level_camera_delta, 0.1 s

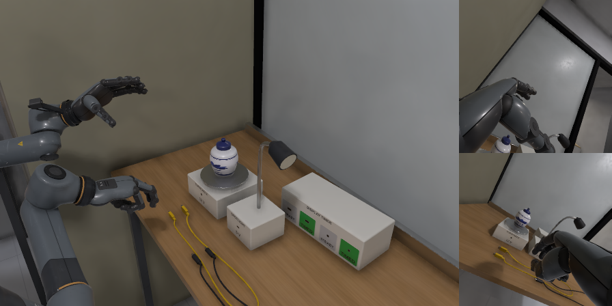R -236 632 797, 30 93 22, 85 -36 37, 15, tips 20 53 118, 27 85 125, 6 85 124, -12 33 68. L -255 408 913, 87 5 -48, -44 52 -74, 96, tips 17 13 122, 29 -106 123, 6 -107 125, -18 -107 121. Base. Camera 766, -1 52 86, 100 2 0

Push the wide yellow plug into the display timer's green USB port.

R504502502500500501501i500500500m500500500r500500500 L505502503500500501500t500500500i500500500m500500500 B537501519
